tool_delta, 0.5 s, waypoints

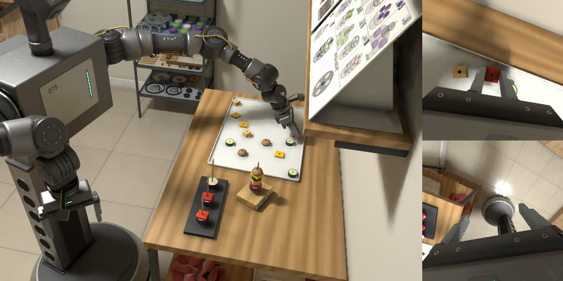R -323 830 667, 0 100 0, -89 0 -45, 110. L 376 1022 1317, 54 84 -5, -10 0 -99, 31. Base. Camera 1053, 2 63 77, 100 -3 0

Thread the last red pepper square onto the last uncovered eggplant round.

R499501499500500500500 L474567423478500533469 B500500501
